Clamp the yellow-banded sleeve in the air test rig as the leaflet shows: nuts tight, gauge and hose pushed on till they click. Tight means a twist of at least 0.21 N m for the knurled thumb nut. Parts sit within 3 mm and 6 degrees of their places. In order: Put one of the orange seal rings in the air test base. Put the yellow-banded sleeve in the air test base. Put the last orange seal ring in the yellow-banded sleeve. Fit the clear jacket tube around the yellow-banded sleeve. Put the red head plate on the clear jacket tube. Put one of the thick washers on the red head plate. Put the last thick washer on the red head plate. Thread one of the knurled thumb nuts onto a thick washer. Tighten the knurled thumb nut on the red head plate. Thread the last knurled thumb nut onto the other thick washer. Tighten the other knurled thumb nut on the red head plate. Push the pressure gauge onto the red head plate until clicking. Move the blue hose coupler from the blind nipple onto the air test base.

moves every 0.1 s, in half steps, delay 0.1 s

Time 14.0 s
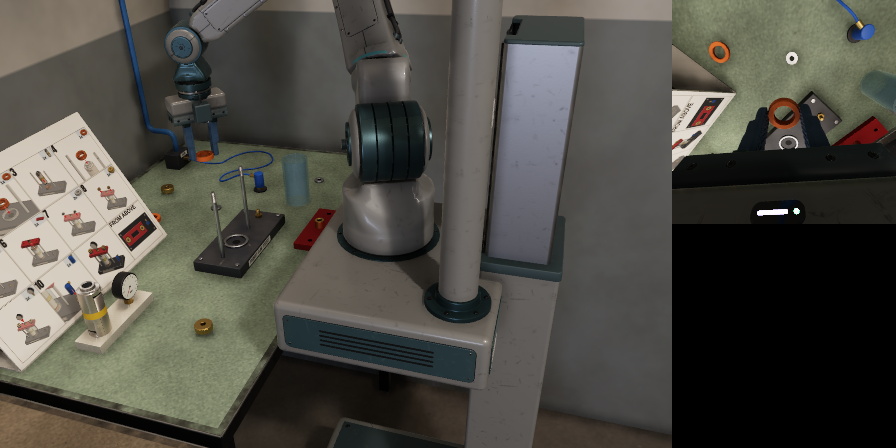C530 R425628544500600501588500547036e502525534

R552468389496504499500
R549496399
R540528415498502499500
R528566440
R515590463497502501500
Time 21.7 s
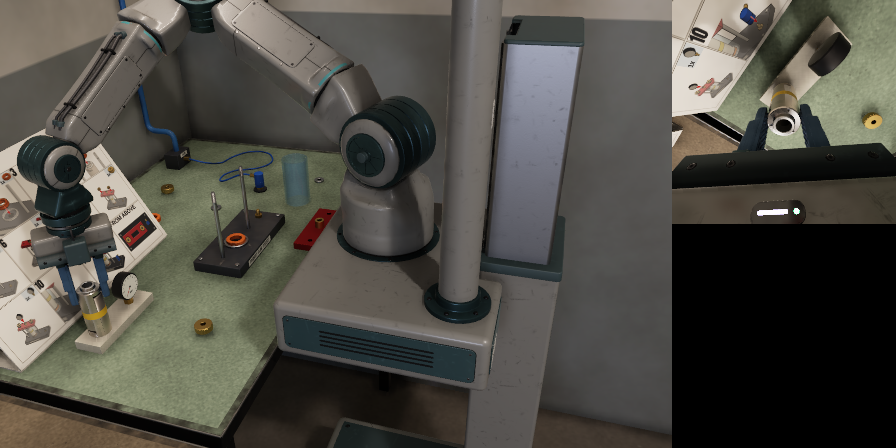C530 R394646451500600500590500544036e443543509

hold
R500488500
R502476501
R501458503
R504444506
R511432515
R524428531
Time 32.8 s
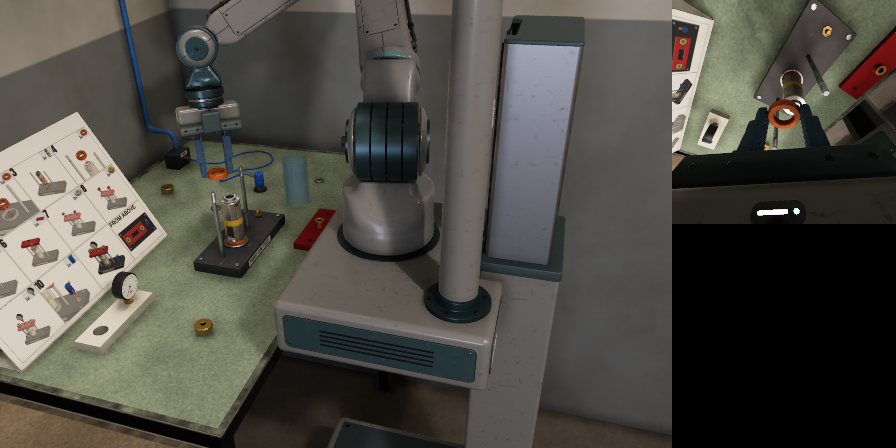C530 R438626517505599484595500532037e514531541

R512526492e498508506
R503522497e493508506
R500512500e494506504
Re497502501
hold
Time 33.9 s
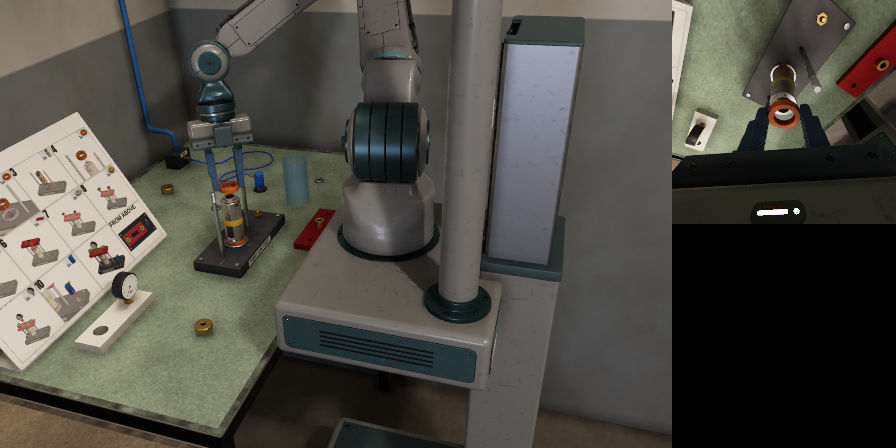C530 R442632515506598483595500533037e514533542

R500520500
R500516500
R500510500
hold
hold
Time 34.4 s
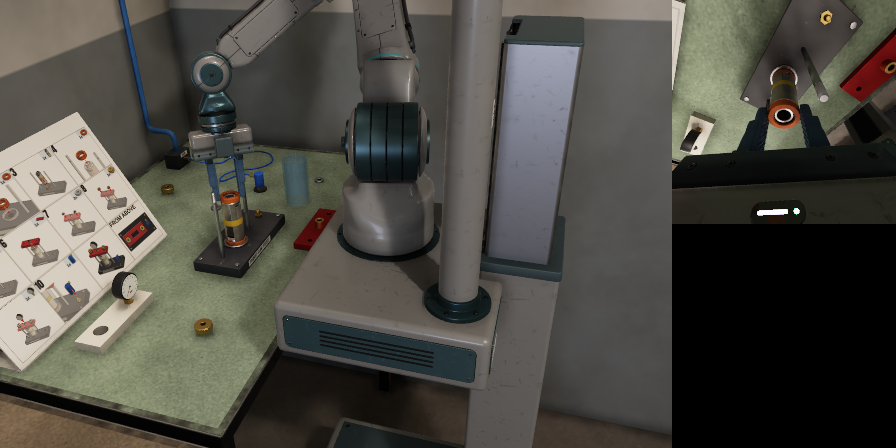C530 R441637514505598483595500532037e512534543

R500502500500500500515
R500502500500500500513
hold
hold
hold
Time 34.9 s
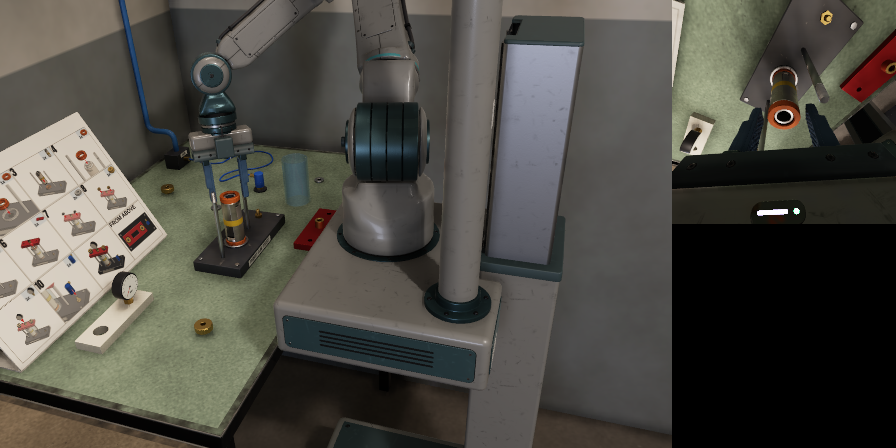C530 R442637514505598483595500532050e512534543

hold
R500488500
R502474501
R505454509
R510442519502500501500e537480482
R524446544504500500500e552482482
R537458569508500501528e564488484
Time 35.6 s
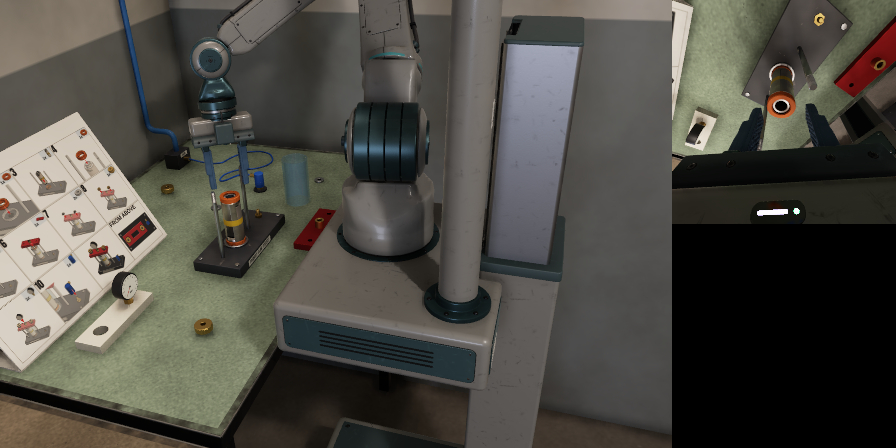C530 R442629516505599484595500533050e517531541

R549474593509500504500
R555486606509500504500
R558494613510500502500
R558496613512500503500e564514491
R559496612512500503500e561518494
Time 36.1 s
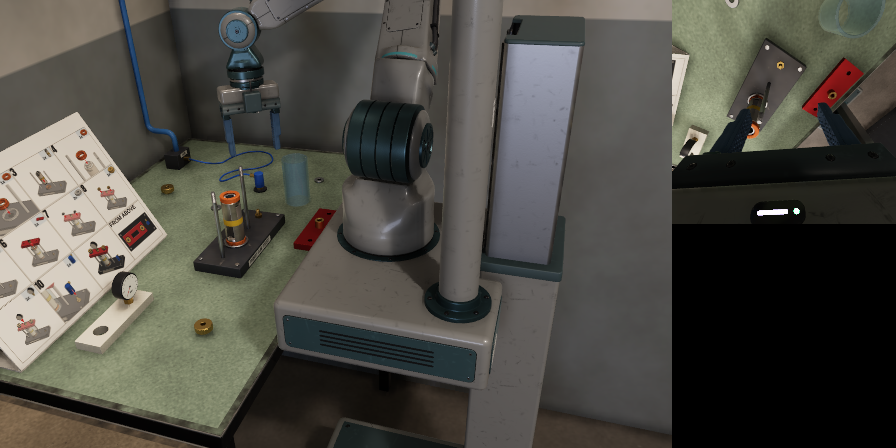C530 R454623539503600491595500533078e534530537

R559500607511500504500
R549520593510500502500
R539542571508500501500
R522554543
R511554521
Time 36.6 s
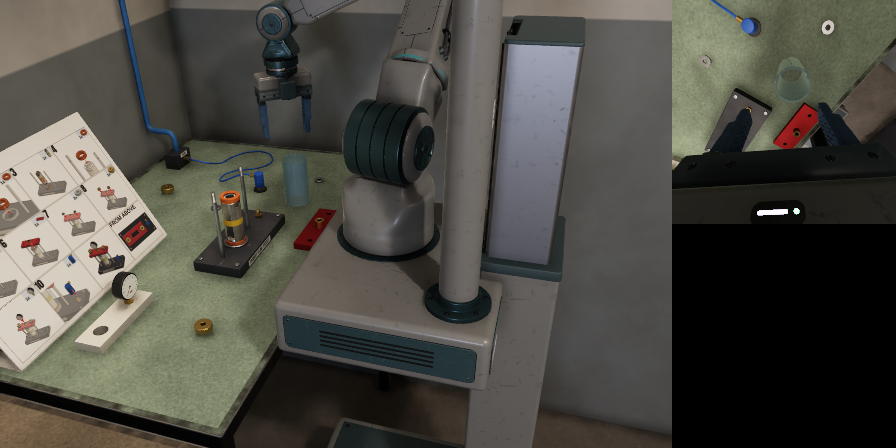C530 R467626563500600499595500533078e545535537

R502542505
R500528500502500501500
R500514500
hold
hold
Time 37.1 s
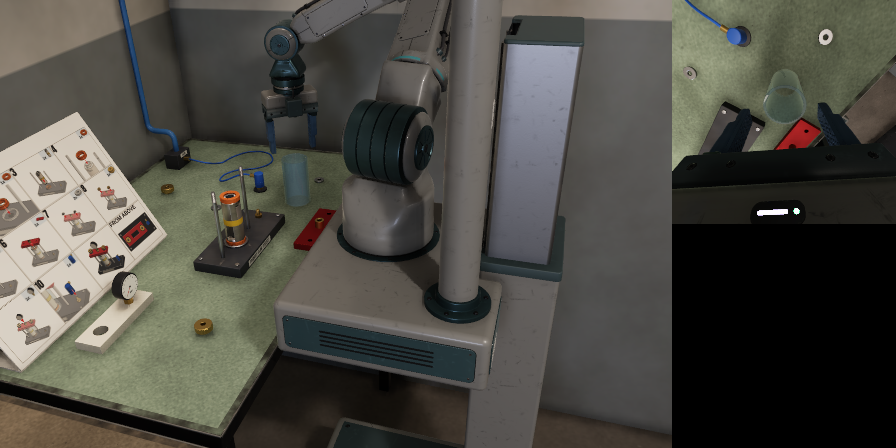C530 R469635566500600500595500533078e545540540

hold
R500512500
R501526498e499518513
R501544498
R503552499
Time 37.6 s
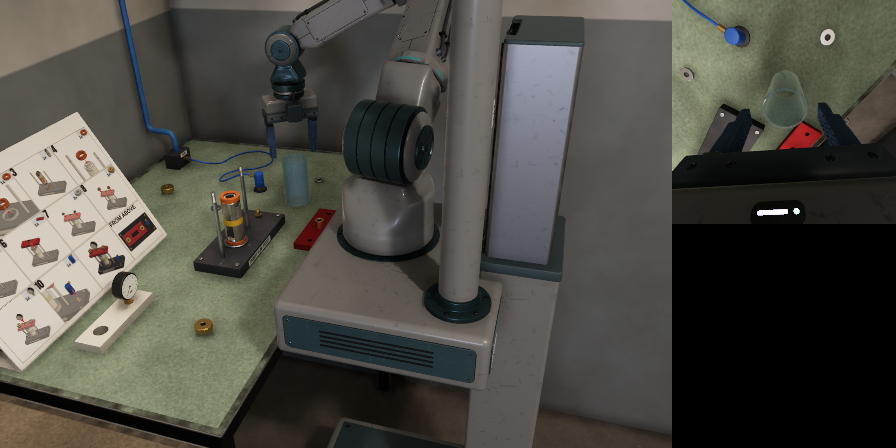C530 R469639566500600500595500533078e545541541

R501546498
R500530500
R500514500
hold
hold
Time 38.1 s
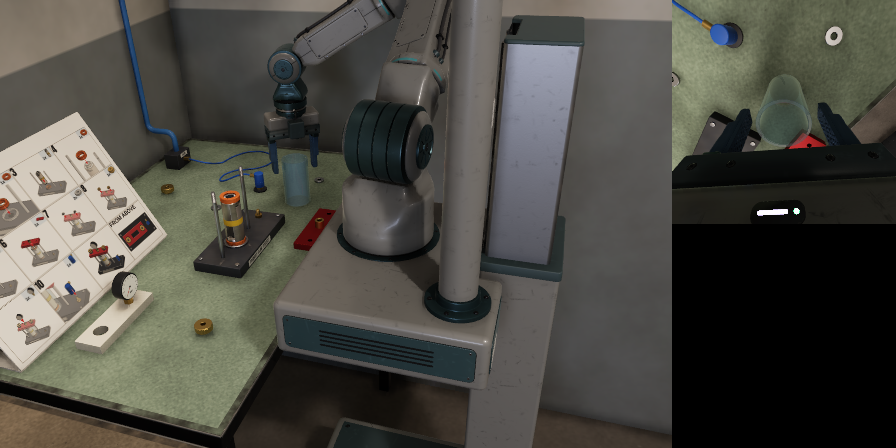C530 R469647566500600500594500533078e544546545

R500500500500500500474
hold
hold
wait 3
R500486500
R500470500
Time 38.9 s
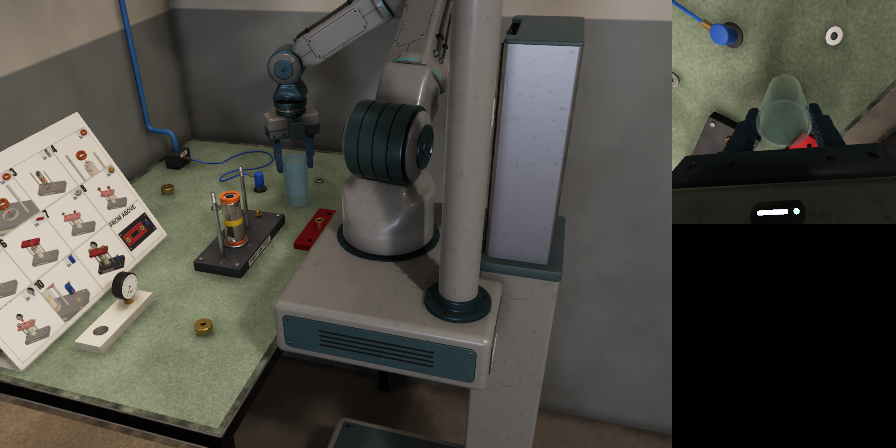C530 R469647566500600500594500533057e544546545

R500442500
R499416497
R493392486e510448459
R485382473500502500500e505444455
R472386450500504500500e494442455
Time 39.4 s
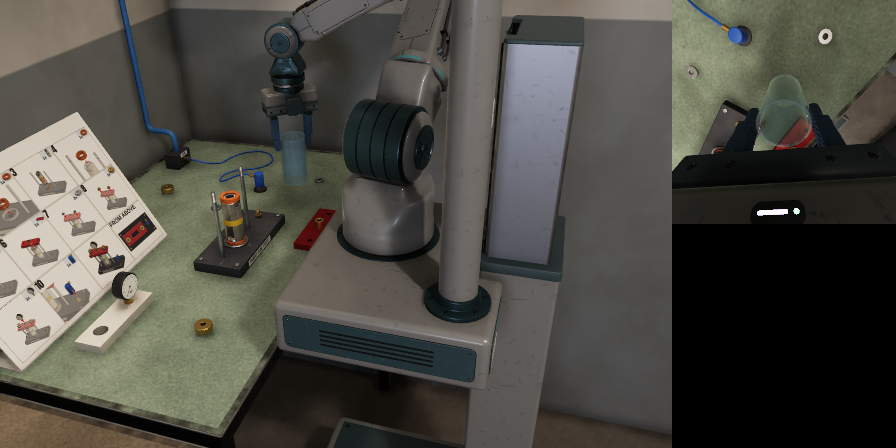C530 R468631565500600500595500533057e546537539

R461398429498506499500
R452420410498506499500
R445436399498506499500
R441448393500508500500e456454463
R438454390500508500500e455458467
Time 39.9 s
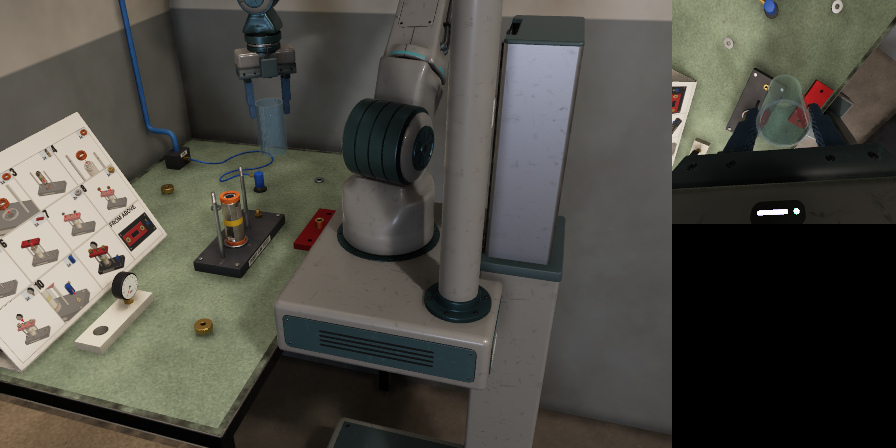C530 R459607547500600500596500528057e541522527

R441460388498508499500e450462468
R444470396498508499500e448464469
R452500410498506499500e448474479
R461532429499506502500e447482492
R476554456e454494503
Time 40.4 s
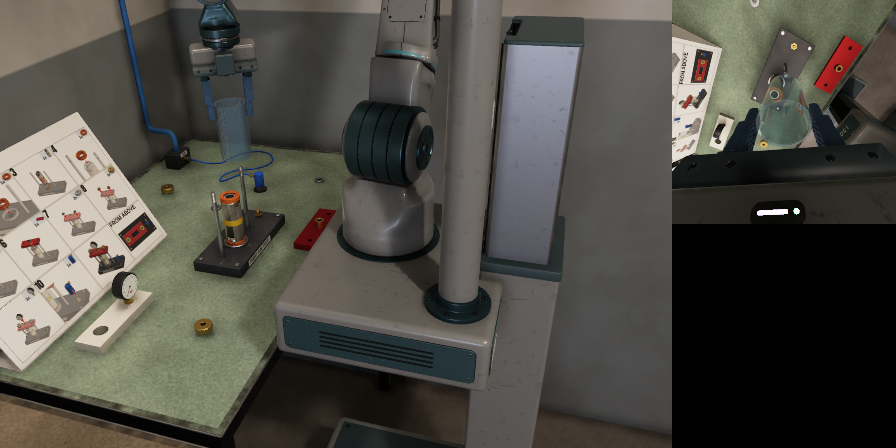C530 R445599520501600500598499522057e529513519

R489560479
R497548492
R498532499
R500514500
hold
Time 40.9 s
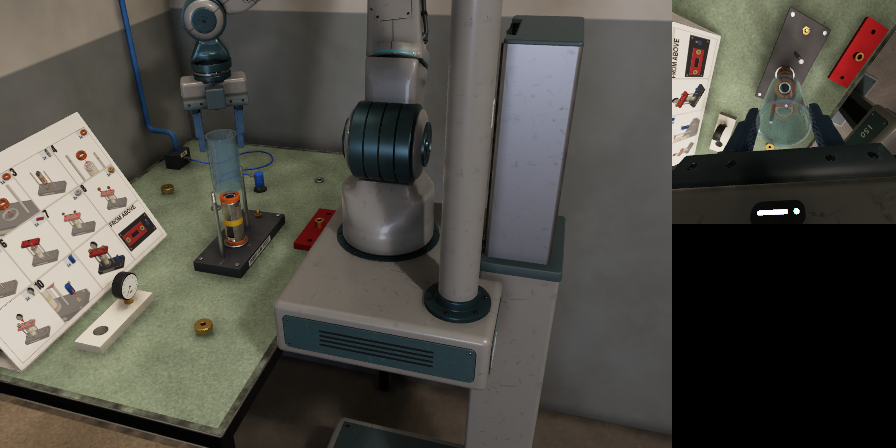C530 R442612514500600500598500520057e520512520

hold
R500510500
R500526500
R502550501
R502570501e467520530
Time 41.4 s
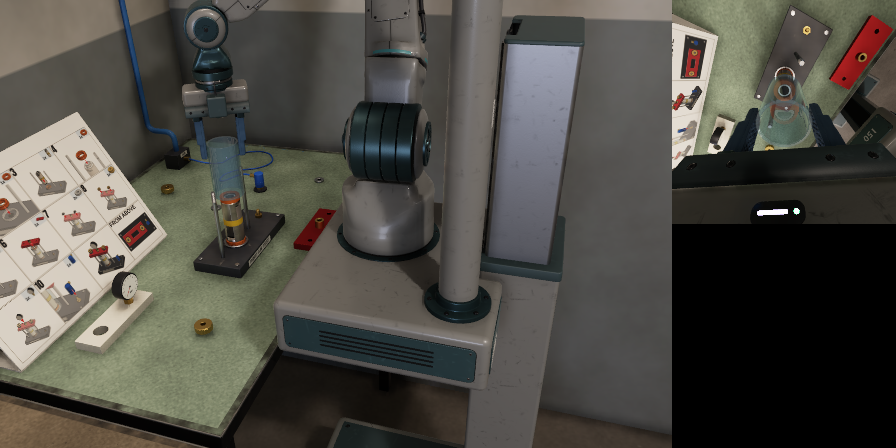C530 R442616514500600500598500520057e519513521

R500582500498500499500
R500584500
R501574498
R501560498
R501542498
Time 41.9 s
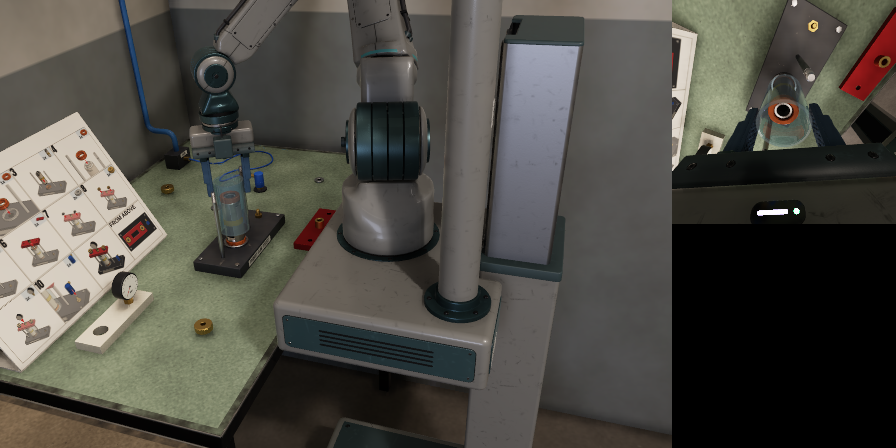C530 R442635514500600500598500520057e508519529

R502530501
R500518500
R500514500
hold
hold
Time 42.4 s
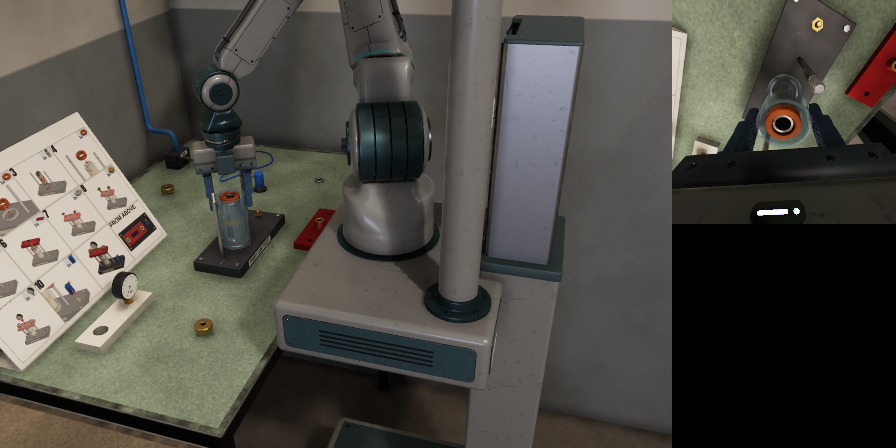C530 R442642514500600500598500520058e503522532

hold
R502502501500500500515
R502502501500500500508
hold
hold
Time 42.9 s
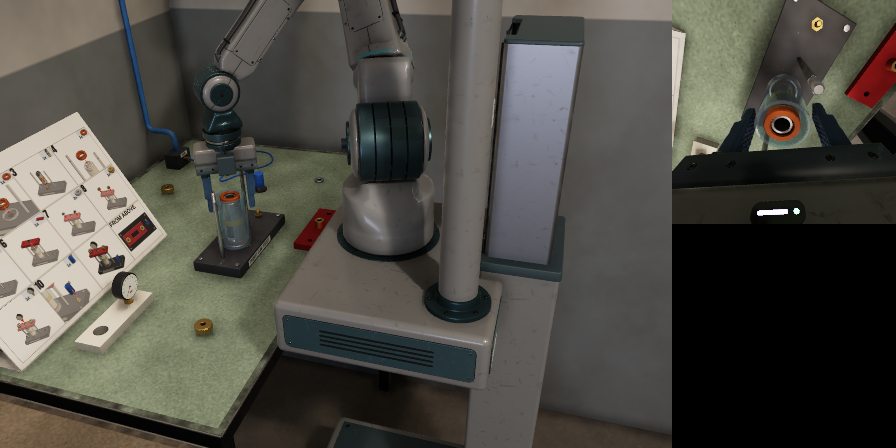C530 R442642514500600500598500520065e503522532

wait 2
R498488499
R500470500
R504442501500502500500
R511420504500504500500
R530412512500512500500e577462453
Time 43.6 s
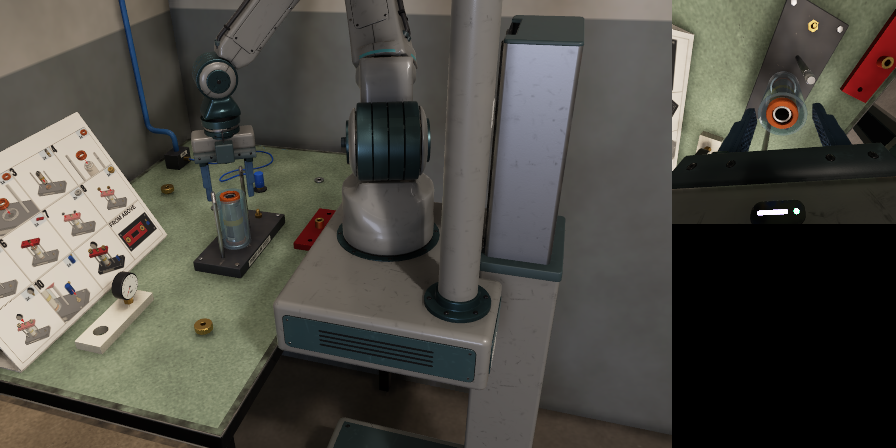C530 R442634514500600500598500519065e507519529

R552422521500520500514e590464447
R582456532500530500500e593470444
R602492540501538498500e588478446
R614524543499542497500
R614544543498542499500
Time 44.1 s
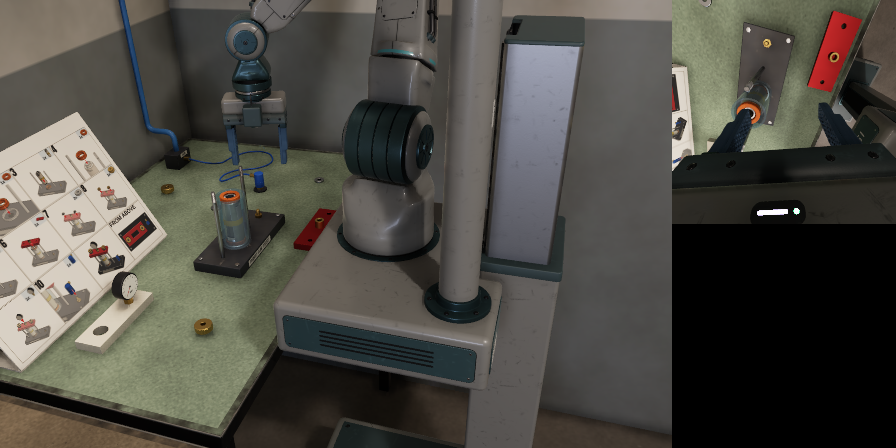C530 R460622522500600500600500496079e528511516

R601566538500538500500
R582584532500532500500e510514519
R556598522500522500500e486528552
R536602512500514500500e469540572
R518590503501506498500
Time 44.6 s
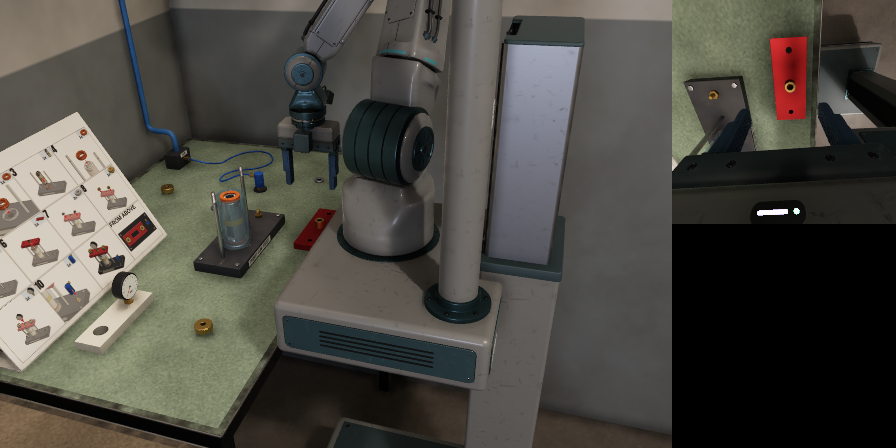C530 R481642530499600499595500469079e536513517

R504574500
R500550500e481536548
R500532500500500500500e498530533
Re504516517
hold
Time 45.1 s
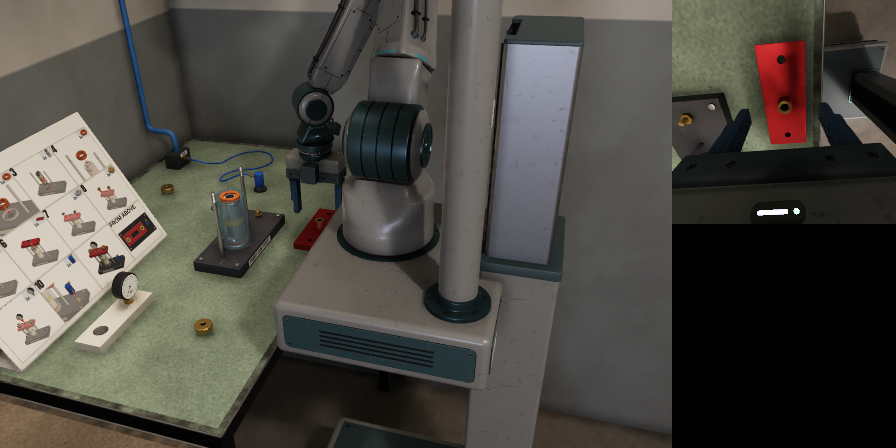C530 R483657530500600500595500468079e530523531

R498500499
hold
hold
R502510501e505514510
R503522499e510528523
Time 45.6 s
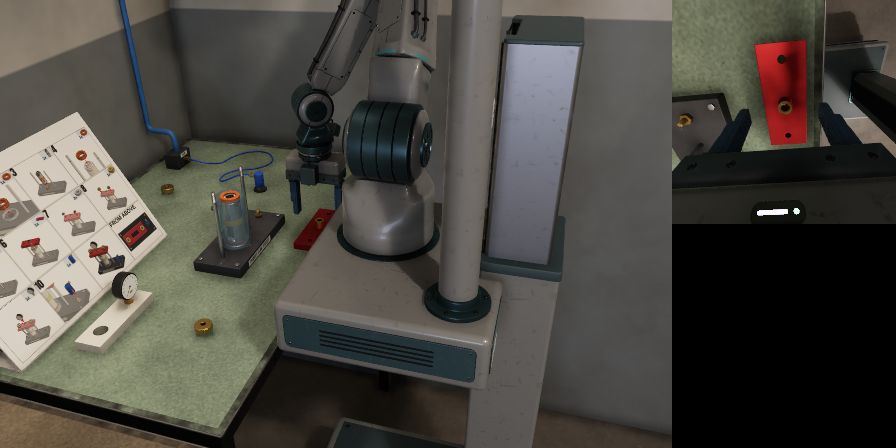C530 R482657530500600500595500468079e530524532

R503536499e519550540
R502542501e525562546
R502536501e525558540
R500524500e519542527
hold
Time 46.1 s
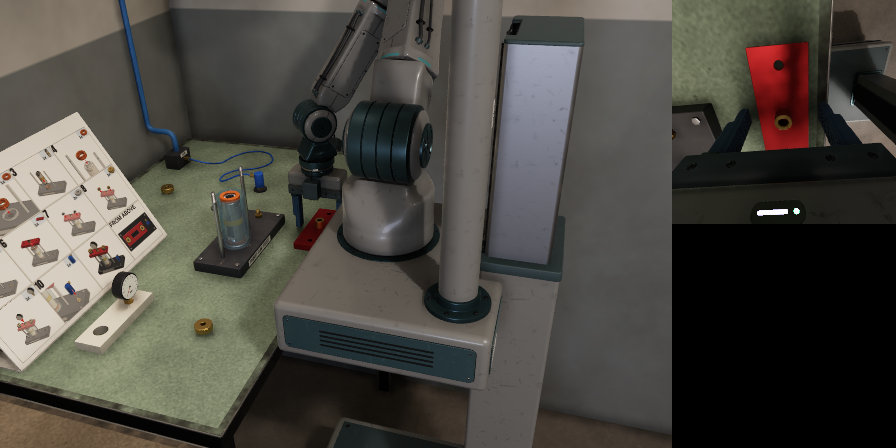C530 R483665530500600500595500468079e535535541

hold
R500500500
R500500500500500500469
hold
R500500500
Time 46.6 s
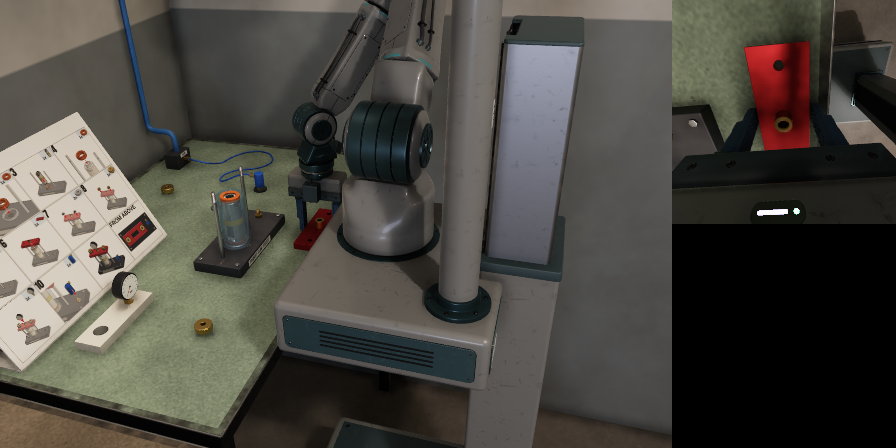C530 R483666530500600500595500468057e536538543

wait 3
R500490500
R500476500
R498450499
R494428498
R482404491
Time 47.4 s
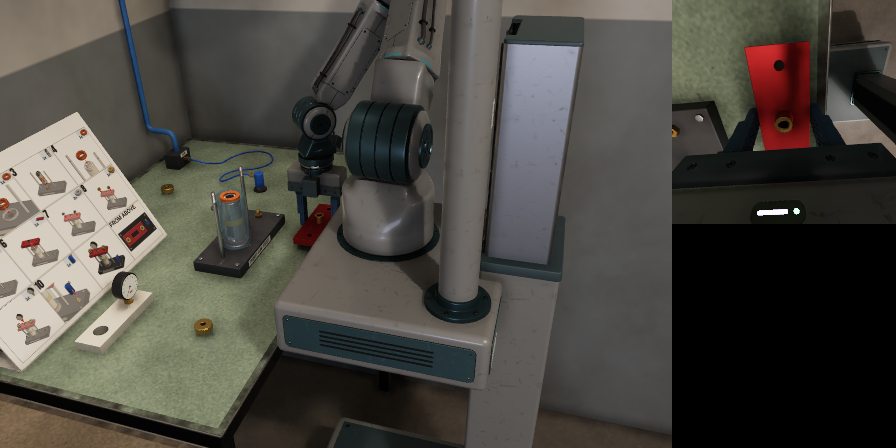C530 R483662530500600500595500468057e537533539

R470396484
R455400473
R442412466500498500500
R432426460
R427440456
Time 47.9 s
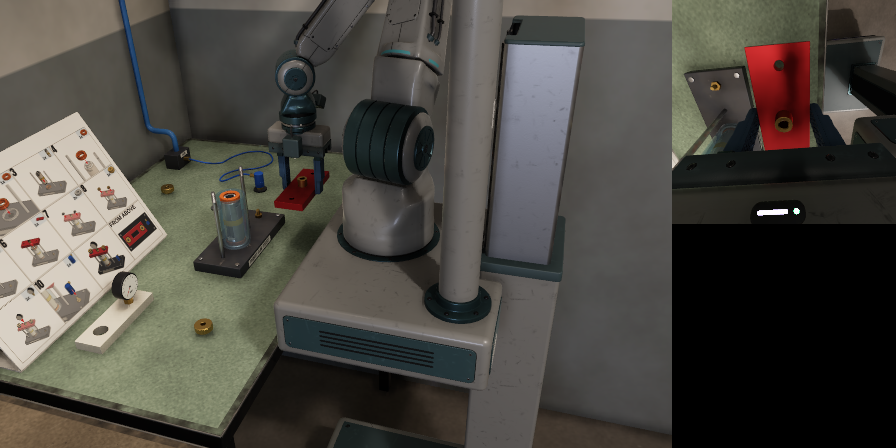C530 R474638525500600500595500468057e536516521

R426450454
R429456457e456488498
R439464463e461494502
R451472472e468496500
R467480480e477498498
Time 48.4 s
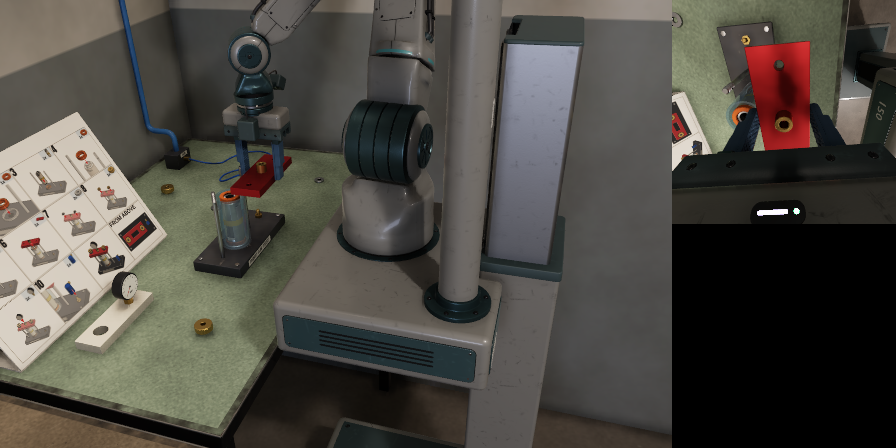C530 R457625514500600500595500468057e526512518

R479486487
R491492494
hold
hold
hold
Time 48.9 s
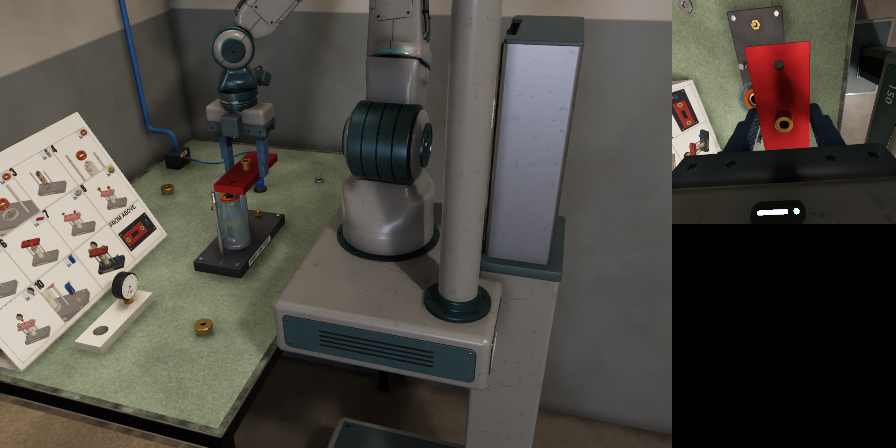C530 R452623511500600500595500468057e523511518

R488498504
R476498508
R459498512500498500500
R454500514
R461508512
R473518509
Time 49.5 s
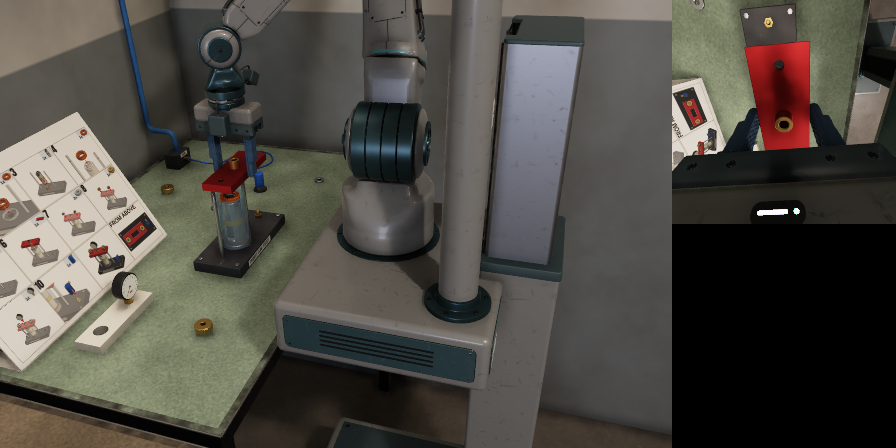C530 R445623513500600500595500469057e517513521

R488522504
R497520501
R502518501
R501514498e491510512
R500508500e496508509
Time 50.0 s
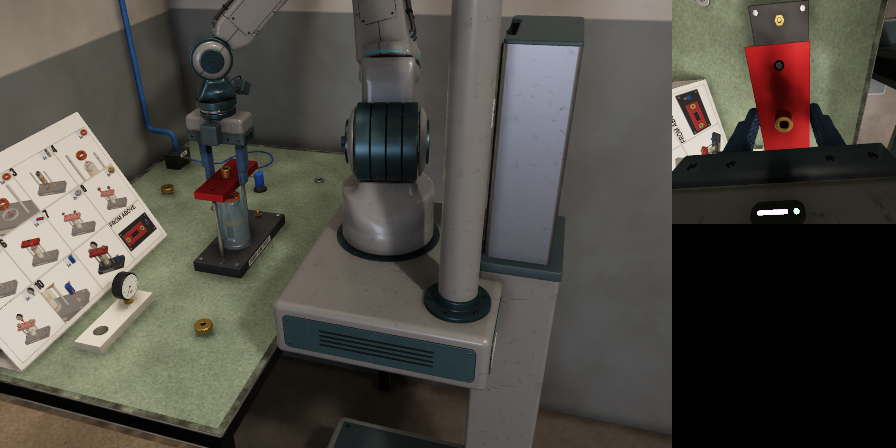C530 R442628514500600500595500469057e511515524

hold
hold
hold
R500498500
R500500500
R498506499
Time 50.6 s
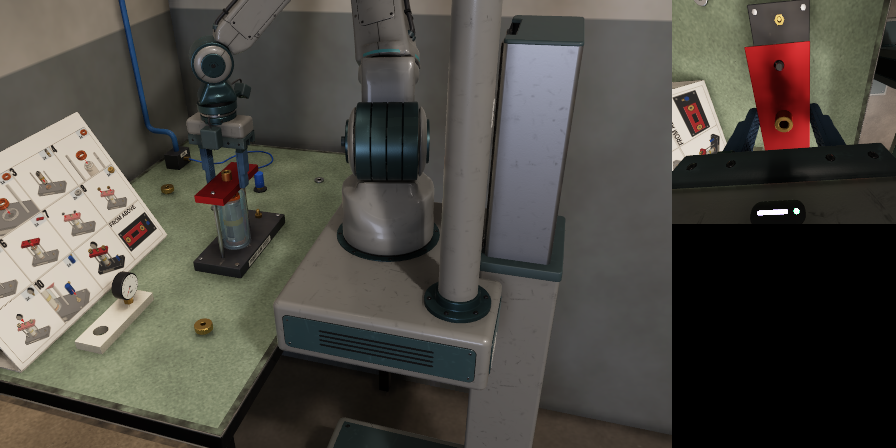C530 R442629514500600500595500469057e510516526

R499510497
R499510497
R501510498
R501514498
R500516500
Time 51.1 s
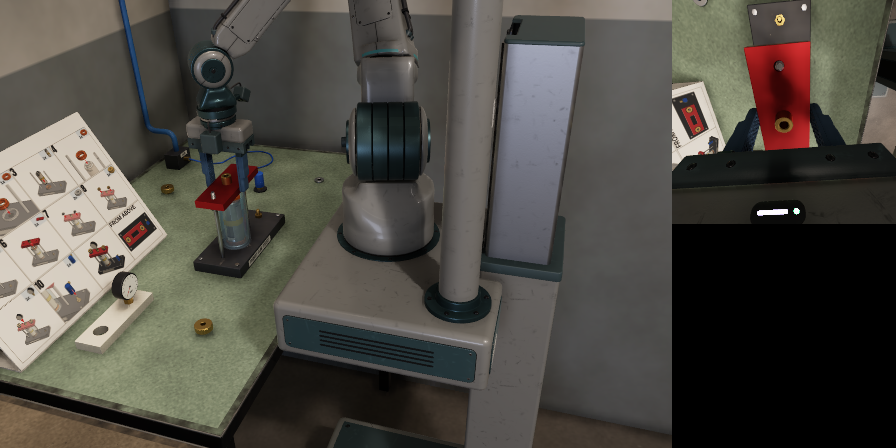C530 R441631514500600501595500469058e508516526

R500498500500500500500
R500498500498500499500
hold
hold
hold
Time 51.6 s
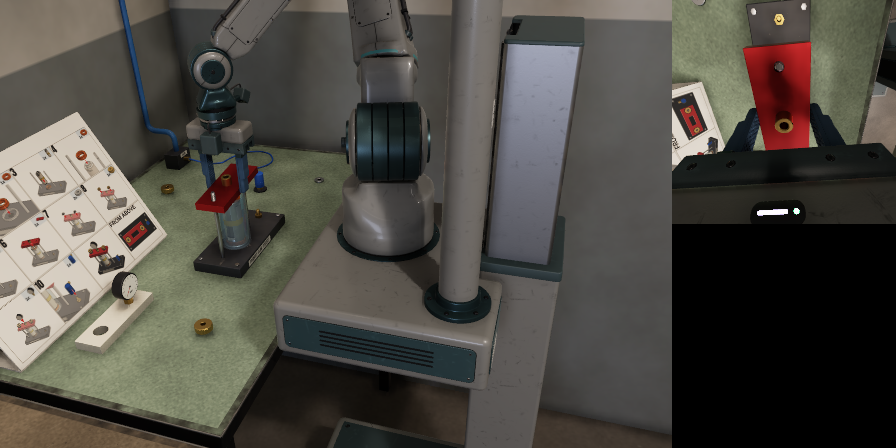C530 R441632514501600501595500469057e508517526

hold
hold
R500498500497500501500
R500500500
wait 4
R500502500
R500504500
R500506500
R500510500
R500514500
R500498500
hold
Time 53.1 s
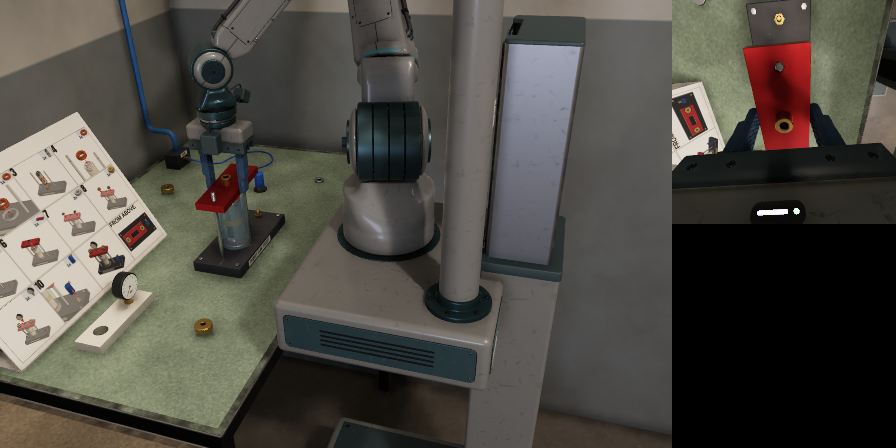C530 R441632514500600501595500469057e508517526

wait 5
R500500500
hold
hold
hold
R500502500
hold
hold
R500506500
R500508500
R500512500
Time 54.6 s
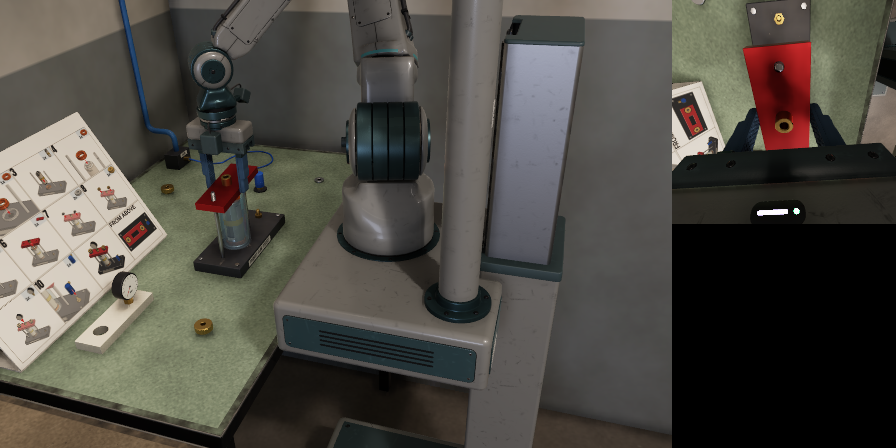C530 R441632514500600500595500469057e508517526

R500498500
hold
hold
hold
hold
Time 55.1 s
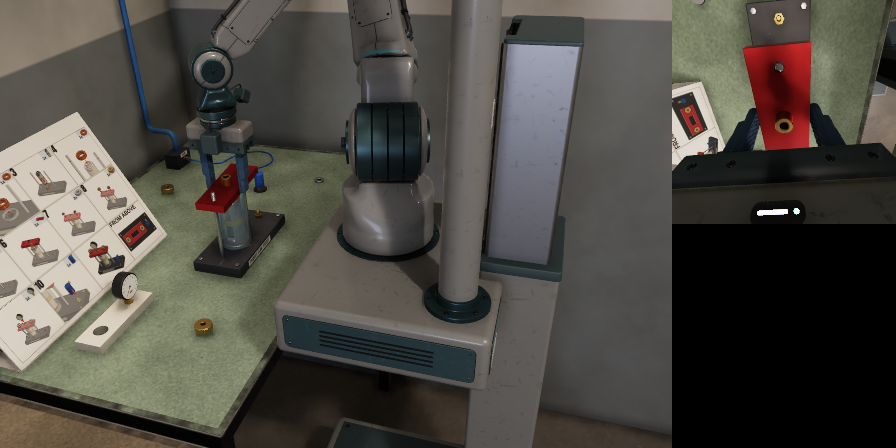C530 R441632514500600500595500469057e508517526

hold
hold
R500500500
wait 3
R500502500
hold
R500504500
R500506500
R500510500
R500514500
R500498500
hold
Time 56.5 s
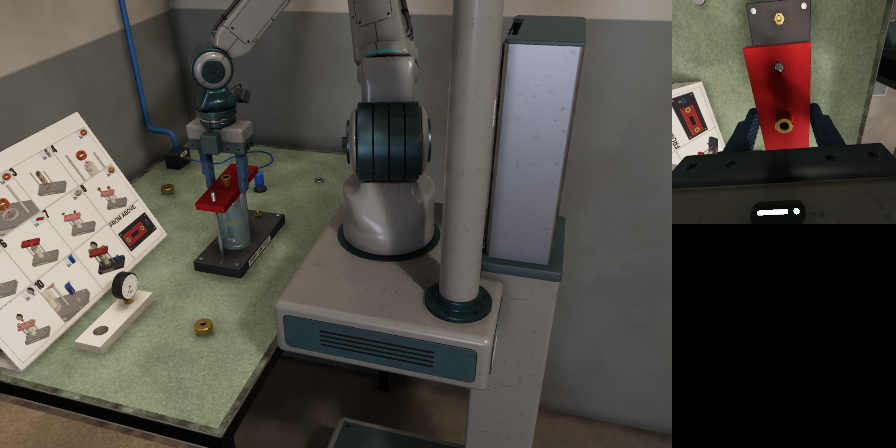C530 R441632514500600500595500469057e508517526

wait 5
R500500500
hold
hold
hold
hold
R500502500
hold
R500506500
R500510500
R500512500
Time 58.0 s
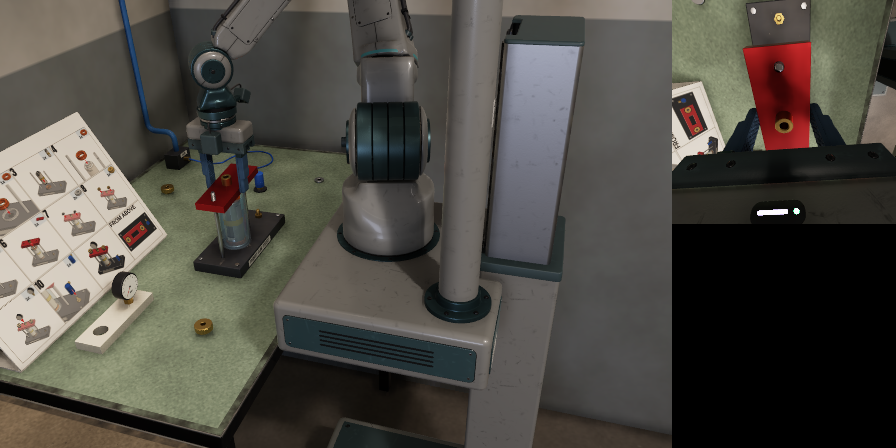C530 R441632514500600500595500469057e508517526

R500498500
hold
hold
hold
hold
